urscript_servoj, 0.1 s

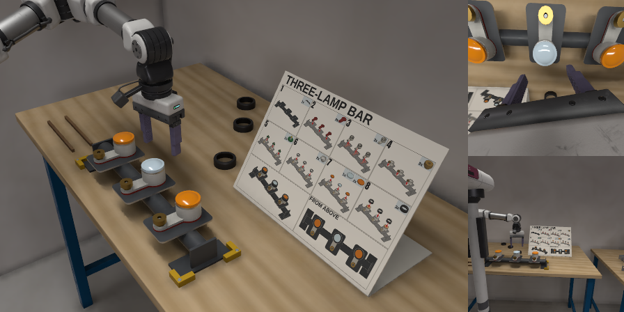R joints -29 103 89 118 78 85 77, 605 -220 144, -1 0 -100, -25 97 0, 78. Torso joints 683. Base. Camera 179 -1072 711, 50 68 -54, 80 -59 -1
servoj([-0.5043, 1.7901, 1.5548, 2.0629, 1.3642, 1.4783, 1.3373])
rq_move(74)
set_torso([0.683])
set_base([0.000, 0.000, 0.0000])

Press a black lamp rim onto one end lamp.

servoj([-0.4977, 1.7753, 1.5727, 1.9376, 1.3740, 1.4945, 1.4553])
